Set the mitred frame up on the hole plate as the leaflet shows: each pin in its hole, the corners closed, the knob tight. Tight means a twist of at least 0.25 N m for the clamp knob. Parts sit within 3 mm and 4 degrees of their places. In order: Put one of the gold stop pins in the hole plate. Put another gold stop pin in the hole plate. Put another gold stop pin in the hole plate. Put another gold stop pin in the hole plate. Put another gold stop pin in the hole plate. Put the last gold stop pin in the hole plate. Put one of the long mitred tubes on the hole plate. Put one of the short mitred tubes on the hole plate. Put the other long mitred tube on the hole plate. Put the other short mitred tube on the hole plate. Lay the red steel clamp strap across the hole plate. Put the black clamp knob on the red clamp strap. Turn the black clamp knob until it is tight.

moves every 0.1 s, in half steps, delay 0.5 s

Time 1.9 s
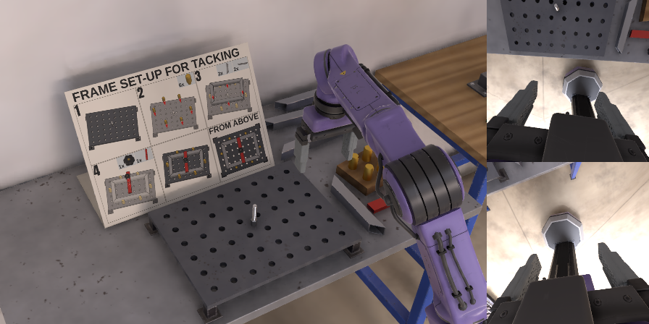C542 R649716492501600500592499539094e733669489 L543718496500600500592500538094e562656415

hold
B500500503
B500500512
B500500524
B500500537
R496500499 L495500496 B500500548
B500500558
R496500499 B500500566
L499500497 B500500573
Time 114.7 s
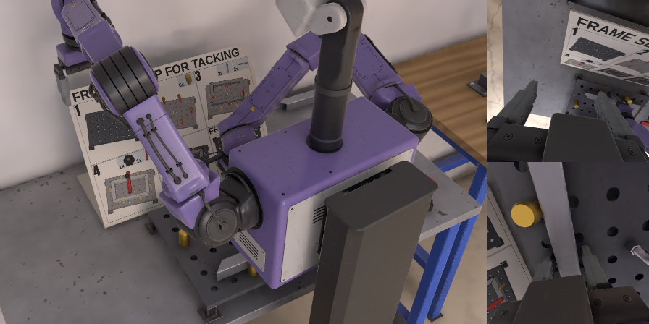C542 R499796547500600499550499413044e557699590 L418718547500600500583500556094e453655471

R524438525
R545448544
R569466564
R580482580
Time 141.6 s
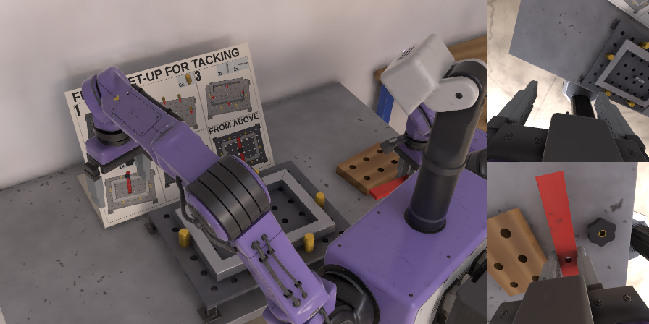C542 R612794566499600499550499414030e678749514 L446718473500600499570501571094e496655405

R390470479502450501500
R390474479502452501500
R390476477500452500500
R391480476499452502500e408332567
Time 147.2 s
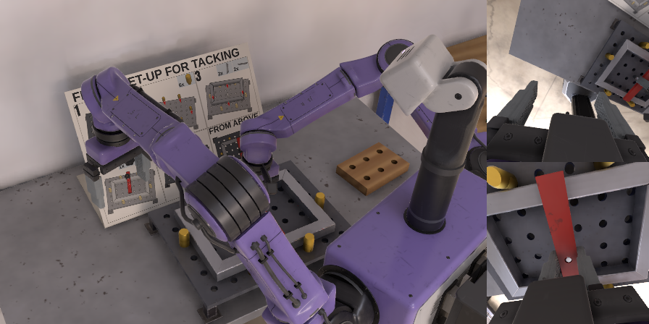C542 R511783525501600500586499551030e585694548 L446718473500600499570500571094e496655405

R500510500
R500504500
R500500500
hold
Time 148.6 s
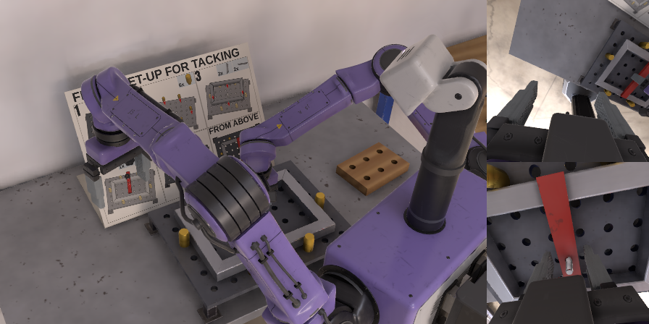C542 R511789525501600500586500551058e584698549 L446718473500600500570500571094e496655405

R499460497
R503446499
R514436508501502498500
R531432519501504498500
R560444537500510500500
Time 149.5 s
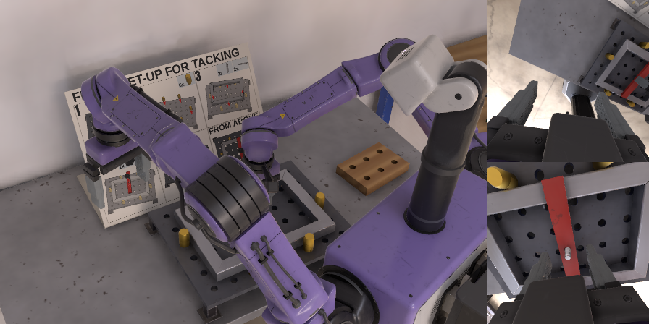C542 R512780526501600500586500550058e586694549 L446718473500600500570500571094e496655405

R620504561501520498500
R622508560501520498500
R626510557499520497500
R630512552499520497500
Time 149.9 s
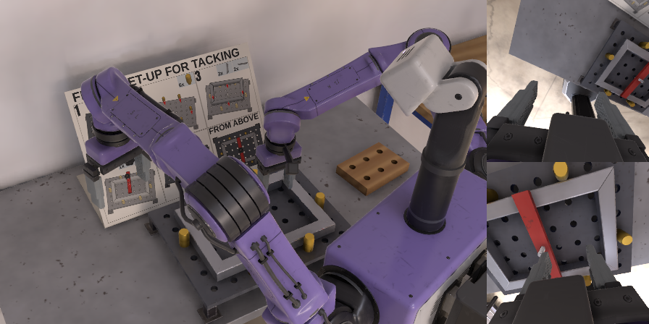C542 R525773534500600500590500544058e600690552 L446718473500600500570500571094e496655405

R633514545501520498500
R632518536501520498500
R631520527501520498500
R624524518501518498500
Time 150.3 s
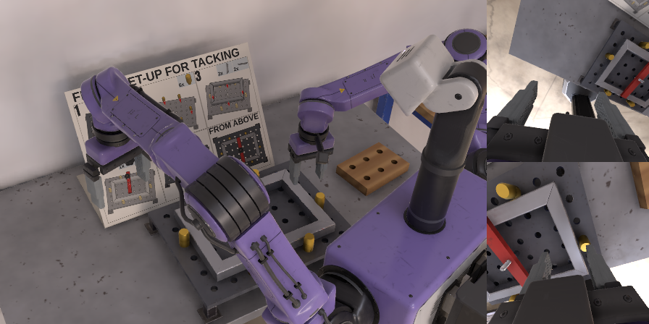C542 R545774544500600500594500534058e622691555 L446718473500600500570500571094e496655405

R618526511499516497500e619700419
R615528503499516497500
R624528502499520497500
R633528502501522496500
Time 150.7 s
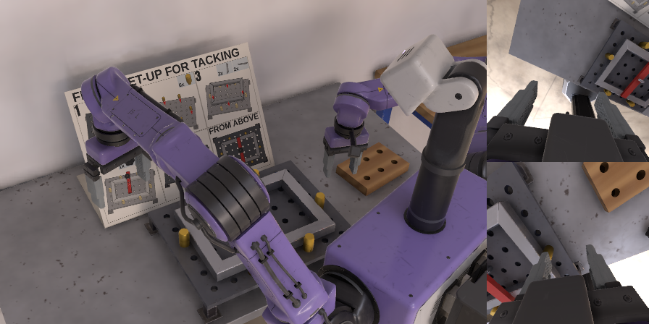C542 R567776552500600500597500523058e646699551 L446718473500600499570500571094e496655405

R637528501501522496500
R637536503500522494500e563524364
R632546504500520494500e555492373
R617560504500520494500e545474393
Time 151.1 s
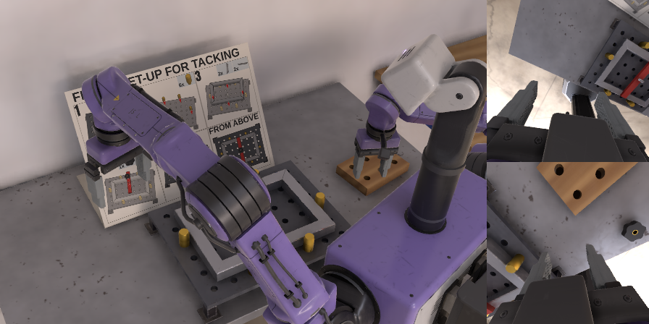C542 R586780554499600499599501514058e667730539 L446718473500600499570500571094e496655405

R599570501500518496500e535466413
R569578500501514496500e524464445
R538580498501510498500e517460479
R514574497e507472503
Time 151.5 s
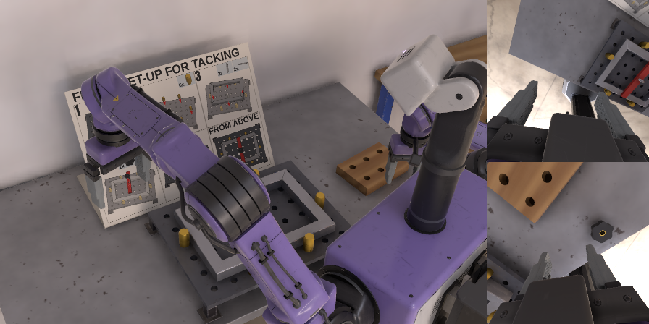C542 R607785554498600499600502502058e679744516 L446718473500600500570500571094e496655405

R503564499
R501546498
R503532499
R503518499
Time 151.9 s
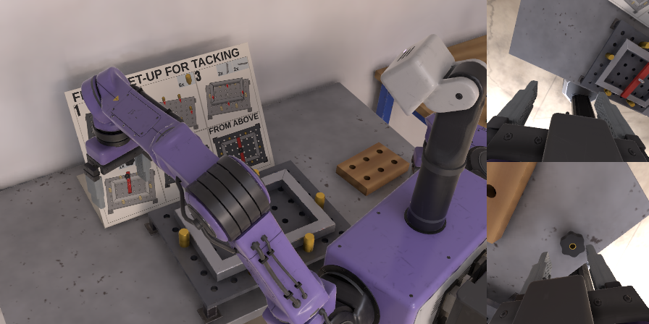C542 R622796555500600499600500492058e686740500 L446718473500600500570500571094e496655405

hold
R500502500
hold
hold
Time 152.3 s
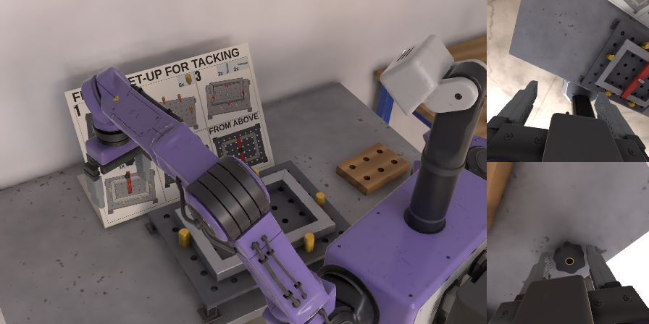C542 R623807554501600499600499491058e686737501 L446718473500600499570500571094e496655405

hold
R500500500500500500460
R500500500500500500460
R500500500500500500490
R500500500500500500490
R500500500500500500490
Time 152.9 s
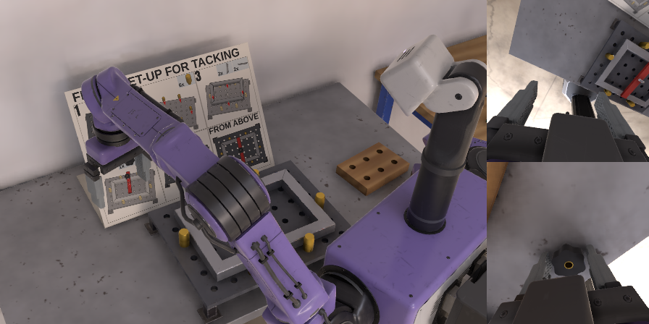C542 R623808554500600499600499491058e686737501 L446718473500600499570500571094e496655405

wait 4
R500492500
R500484500
R501472498
R501462498
R500448496
R493438497
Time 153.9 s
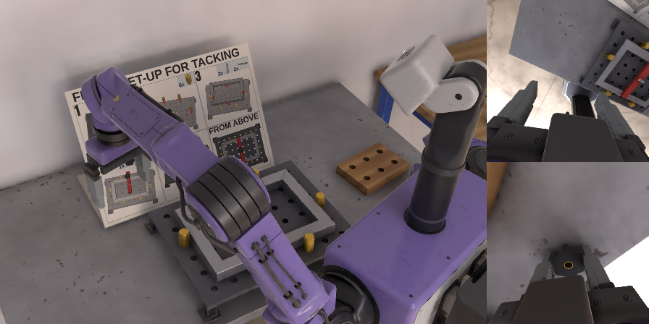C542 R623808554500600499600499491047e686737501 L446718473500600500570500571094e496655405

R475430498
R454428501
R429432504500496500500
R410440505500490500500
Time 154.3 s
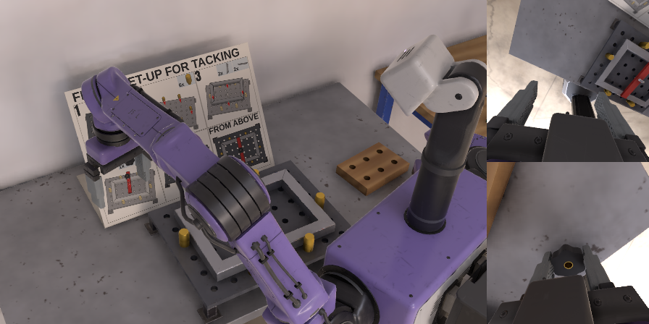C542 R623804554500600499600500491047e687736500 L446718473500600499570500571094e496655405

R395452503500478500500
R387458502500466500500
R384464499500458500500
R380466497499454502500
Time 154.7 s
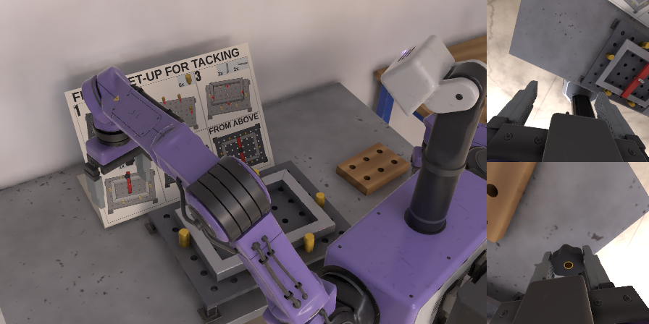C542 R619792554500600500600500491047e687734502 L446718473500600500570500571094e496655405

R381468495499452502500
R380468493499452502500
R382468489499452502500
R383470485499452502500
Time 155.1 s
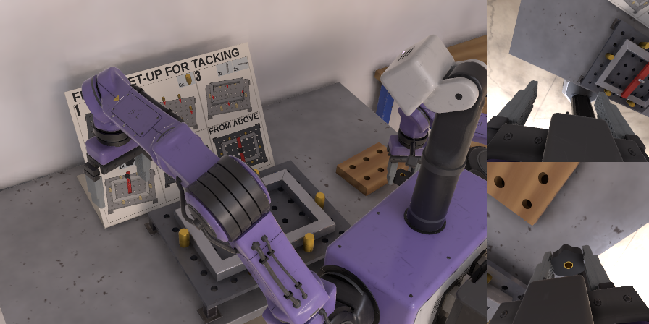C542 R602784554501600500600499503047e681731520 L446718473500600499570501571094e496655405

R385472480499452502500
R386474473499452502500
R383476468501452503500
R381482463501452503500
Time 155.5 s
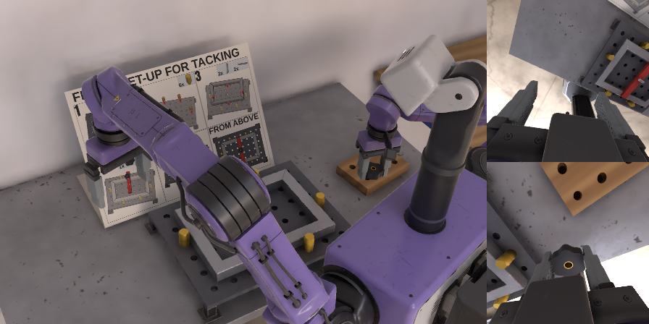C542 R583779553502600500595499530047e668723540 L446718473500600499570501571094e496655405

R382488457499452502500
R382490450499452502500
R385492443499452502500
R386494439499452502500
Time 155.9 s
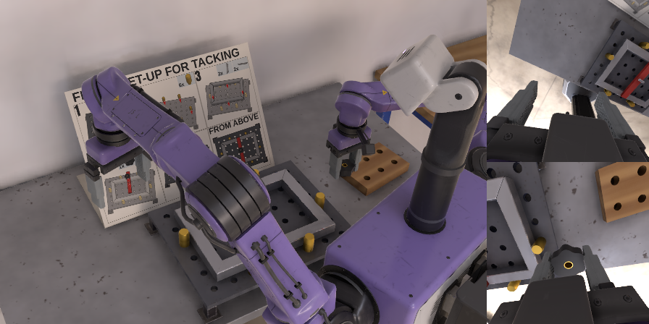C542 R564774550502600500584499554047e650711552 L446718473500600499570501571094e496655405

R391498434499452502500
R392500435499454504500
R399502440499456504500
R406502449499462502500
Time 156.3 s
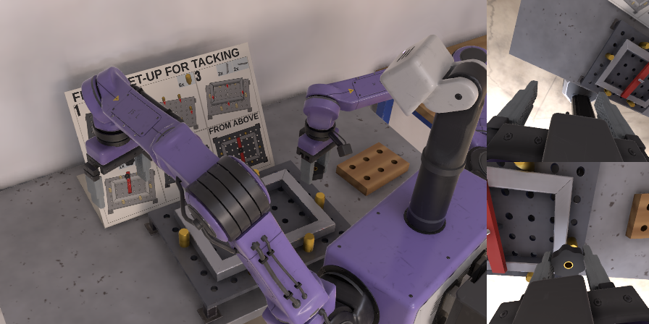C542 R545772543502600500566498575047e628703558 L446718473500600499570501571094e496655405

R422508458499472502500
R436514466499482502500
R455522478
R472526489
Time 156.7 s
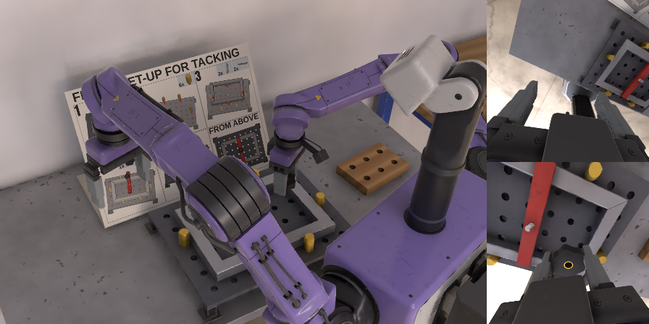C542 R527772532502600501544499590047e608699557 L446718473500600499570501571094e496655405

R486526497
R496520500
R497512501
hold
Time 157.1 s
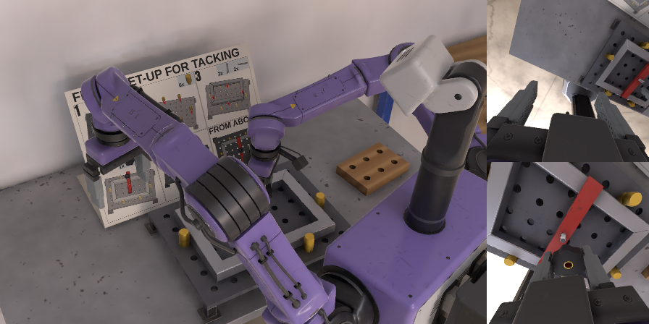C542 R514773525501600500530499595047e593699553 L446718473500600500570500571094e496655405

hold
hold
R501500503
R500502504
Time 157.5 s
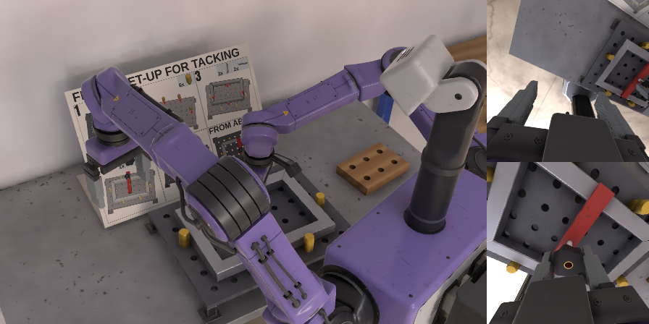C542 R512777524501600500529500596047e589702552 L446718473500600499570500571094e496655405

R500502506
R500504506
hold
R501504503
R499502502
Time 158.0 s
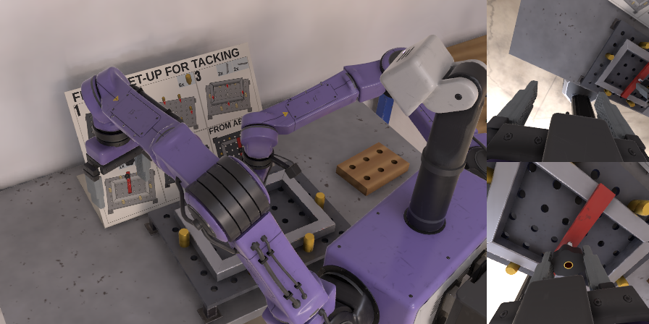C542 R512778524501600500529500596047e588702552 L446718473500600500570500571094e496655405

hold
hold
hold
hold
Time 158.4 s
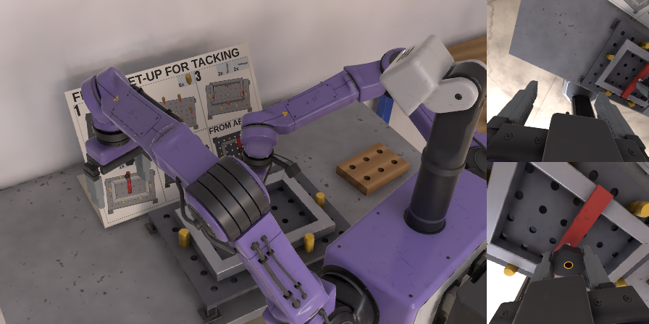C542 R512778525501600500529500596047e589702552 L446718473500600500570500571094e496655405

R501500498
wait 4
R500502500
R500504500
R500506500
R500506500
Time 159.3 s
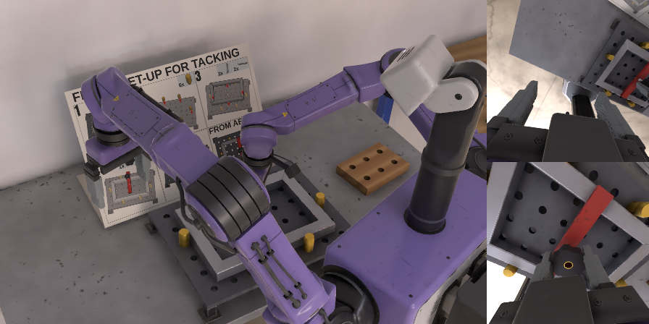C542 R512779525501600500529500596047e588703552 L446718473500600499570500571094e496655405

hold
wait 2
R500502500
R500504500
R500506500
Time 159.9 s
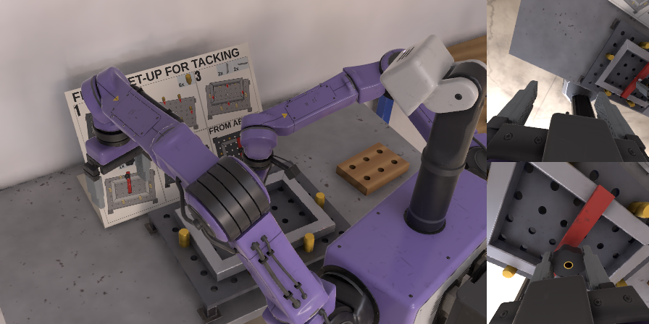C542 R511780525501600500529500596047e588703552 L446718473500600499570500571094e496655405

R502506501
hold
hold
hold
R500502500
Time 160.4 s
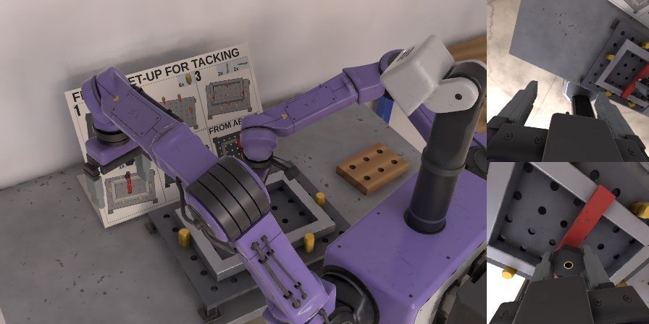C542 R511780525501600500529500596047e588703552 L446718473500600500570500571094e496655405

R500504500
R500506500
R501506498
hold
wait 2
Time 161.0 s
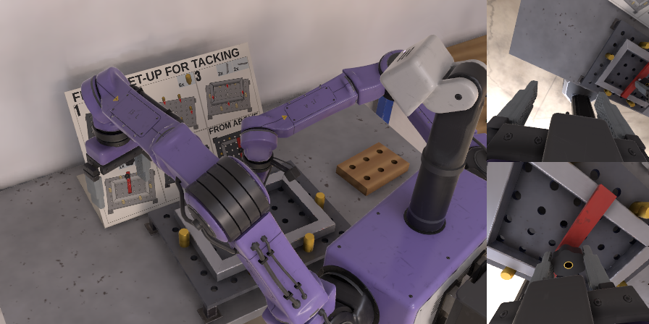C542 R512781525501600500529500596047e588704552 L446718473500600500570500571094e496655405

R500502500
R500504500
R500506500
hold
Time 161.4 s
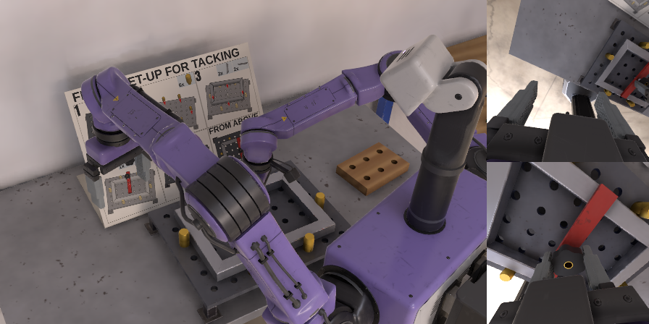C542 R512782525501600500529500596047e588704552 L446718473500600499570500571094e496655405

hold
hold
R503502499
R503506499
R500508500
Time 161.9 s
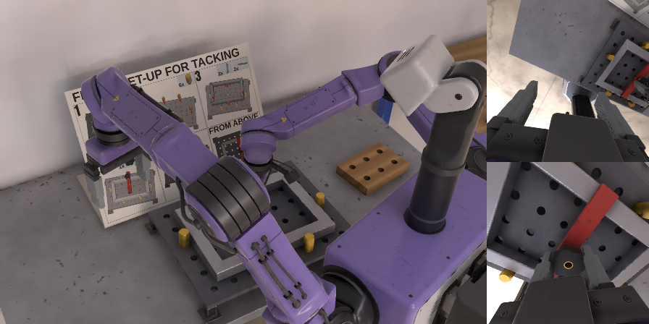C542 R512783525501600500529500596047e588704552 L446718473500600500570500571094e496655405

hold
R501504498
R501502498
hold
hold
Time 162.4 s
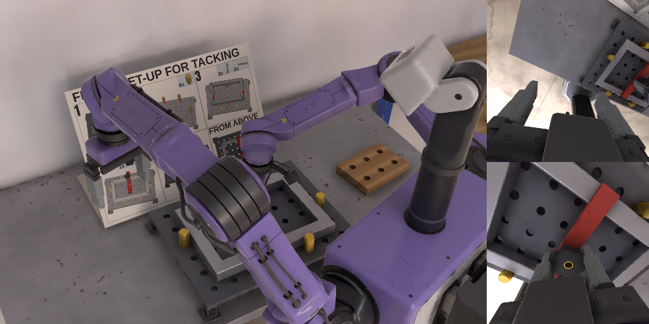C542 R512783525501600500529499596047e588705553 L446718473500600500570500571094e496655405

R501504498
R500506500
R501508498
R501510498
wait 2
R501508498500516500500
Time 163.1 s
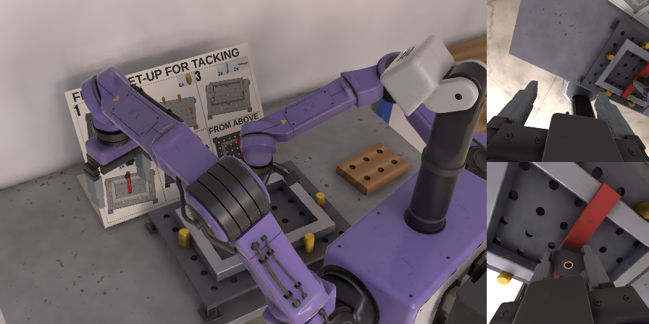C542 R512784525501600501529499596047e587705552 L446718473500600499570500571094e496655405

R501504498500536500500
R500504500500572500500e502518505
R500506500500602500500
R500506500500624500500
R501506498500634500500
R501506498500636500500
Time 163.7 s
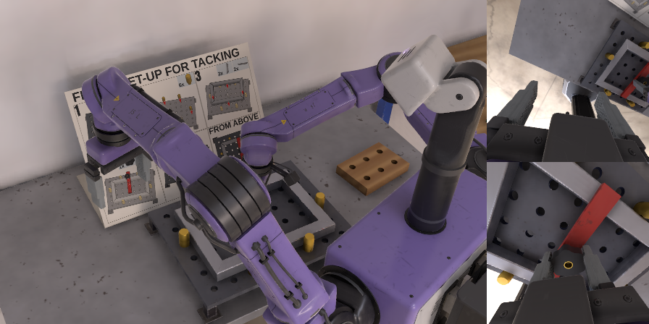C542 R512784525501600501530499595047e587705552 L446718473500600500570500571094e496655405

R501506498500638500500
R499506497500638500500
R499504497500638500500
R499504497500638500500
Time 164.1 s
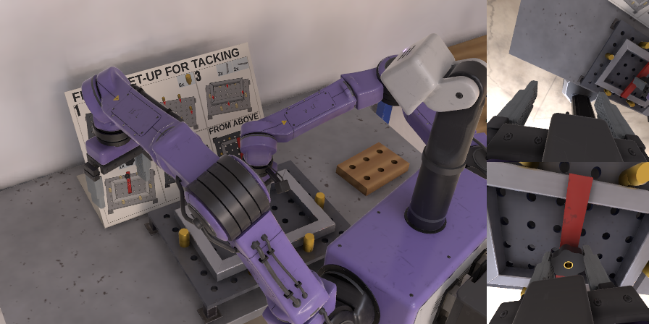C542 R511784525501600500571499570047e588707553 L446718473500600500570500571094e496655405

R499504497500638500500e505526504
R497504497500638500500
R497504497500638500500
R496506499500638500500
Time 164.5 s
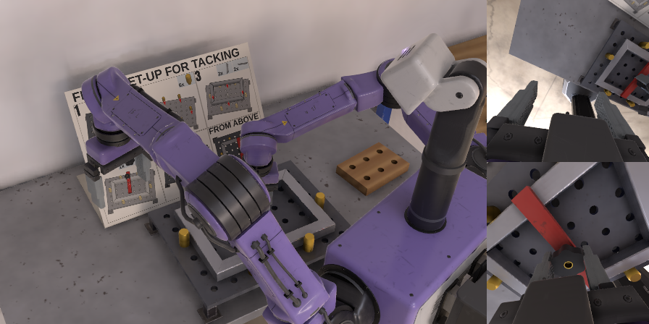C542 R511784525501600500600499500047e588710554 L446718473500600499570500571094e496655405

R496506499500638500500
R496506499500638500500e501530503
R496506499500638500500
R496506499500638500500
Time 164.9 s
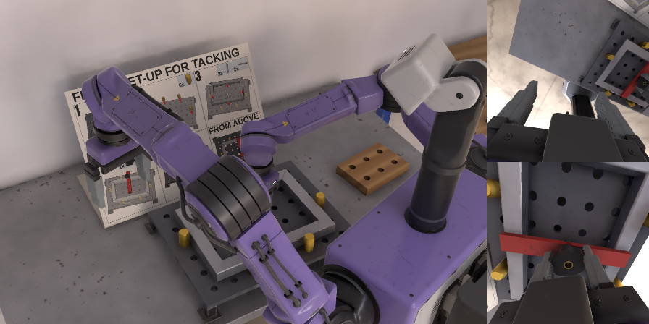C542 R511784526500600499571499430047e589713554 L446718473500600499570501571094e496655405

R496506499500638500500
R496506499500638500500
R496504500500638500500e503536499
R497504501500638500500
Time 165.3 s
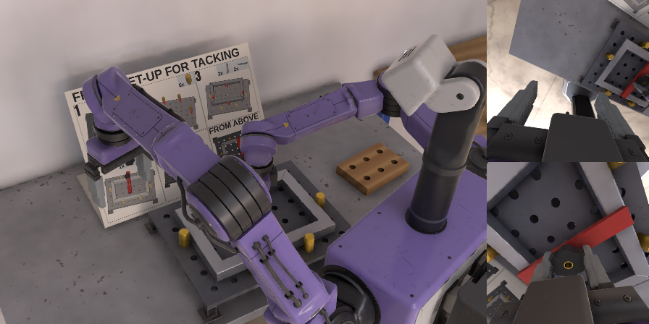C542 R512784526500600499502499400047e589717555 L446718473500600500570501571094e496655405

R497504501500638500500
R497504501500638500500
R497504501500638500500
R497504501500638500500
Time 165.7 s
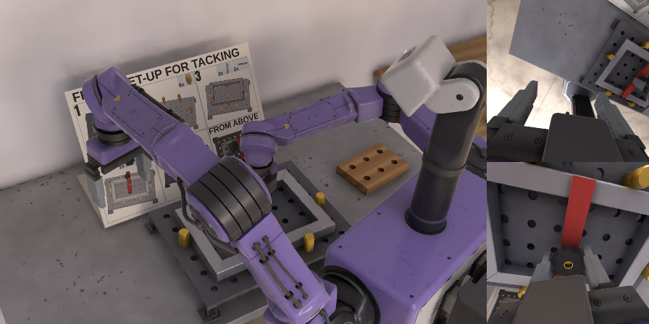C542 R512784526499600500431499428047e590721555 L446718473500600500570501571094e496655405

R498504499500638500500
R500504500500638500500
R500506500500630500500
R500506500500594500500
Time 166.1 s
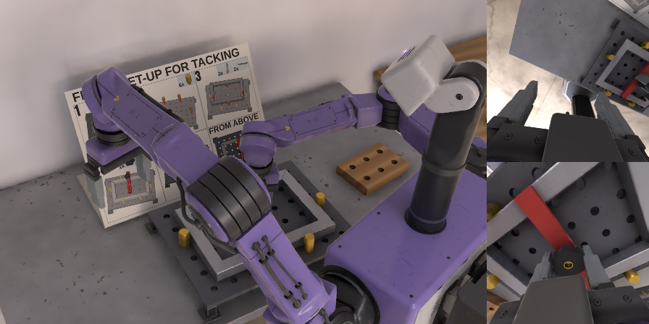C542 R512784525499600500400499497047e590727555 L446718473500600500570500571094e496655405

R500506500500552500500
R500506500500520500500
hold
hold
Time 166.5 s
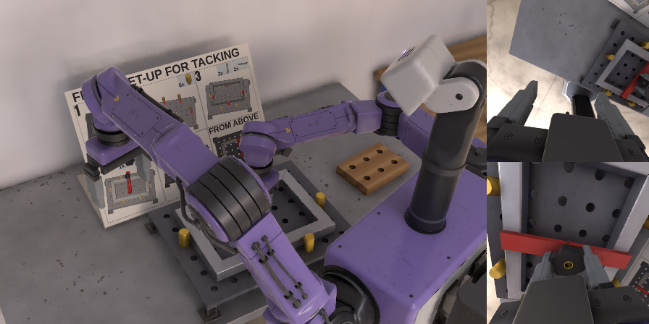C542 R512784525500600501427499568047e591731554 L446718473500600500570500571094e496655405

hold
R500504500500500500515
R500502500500494500500
R500502500500456500500e500498500
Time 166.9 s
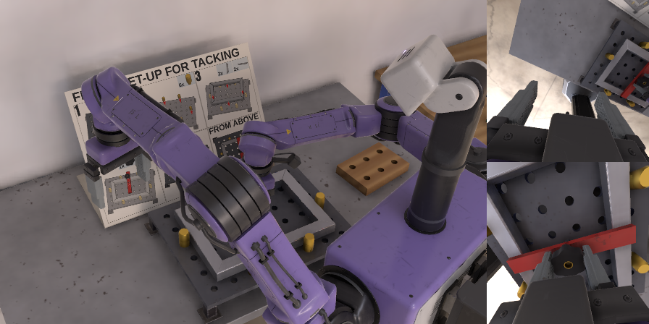C542 R512784525500600501460499591047e591734553 L446718473500600500570500571094e496655405

R500498500500412500500
R501498498500378500500
R501500498500364500500
R500498500500360500500
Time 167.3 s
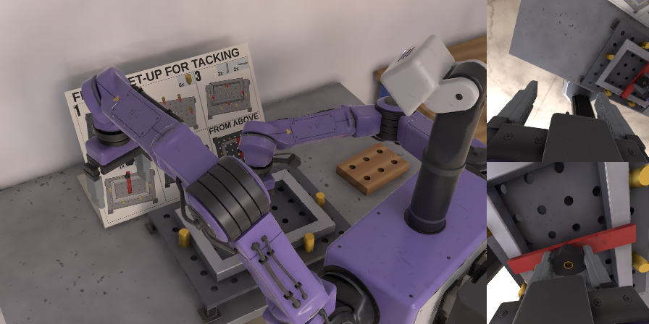C542 R512785525500600501460499592062e591734553 L446718473500600500570500571094e496655405

R500498500500360500500
R502498501500358500500
R502498501500358500500
R502498501500358500500
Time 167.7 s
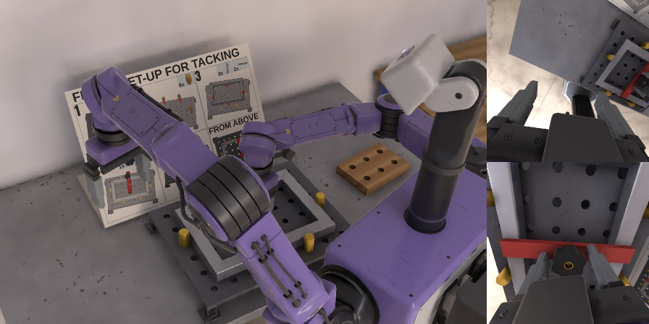C542 R512785525500600501422499563062e591732554 L446718473500600500570500571094e496655405

R500498500500360500500
R500500500500360500500e496476500
R500500500500360500500 Le500502500
R500502500500358500500
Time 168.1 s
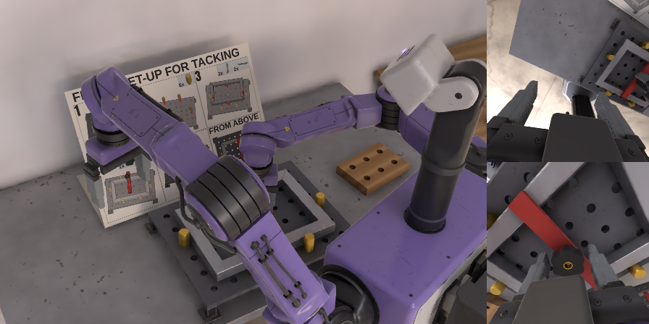C542 R512784525499600501401499488062e590726555 L446718473500600499570500571094e496655405

R500500500500358500500
R500502500500358500500e498482499
R500500500500360500500
R500500500500360500500
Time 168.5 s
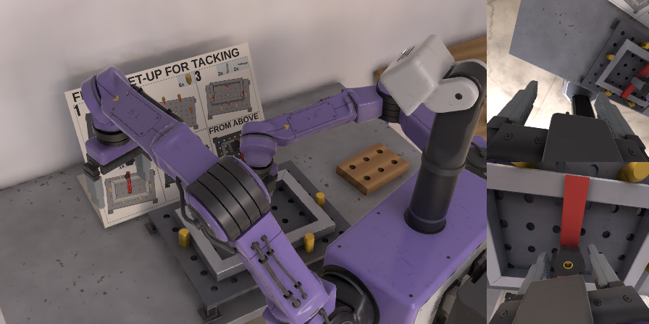C542 R512784526499600500440500420062e590721555 L446718473500600499570500571094e496655405

R500500500500360500500
R498500499500358500500
R498498499500358500500
R500500500500358500500
